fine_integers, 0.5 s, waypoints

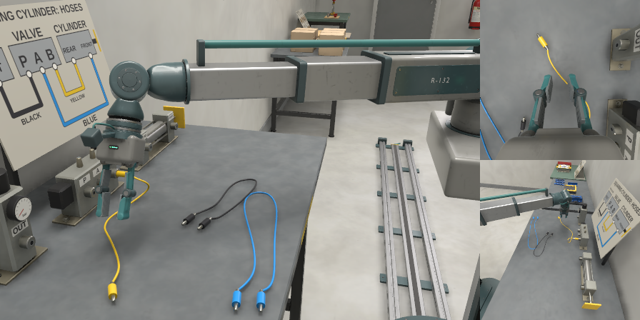R 744 507 100, 0 44 -90, 100 1 0, 28. Camera 347 1111 490, 24 -89 -39, -97 -26 0
74367,50734,9952,-19630,-19813,-4555,2772

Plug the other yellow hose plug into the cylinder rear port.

72167,56956,8535,-14935,-23008,-3392,2773
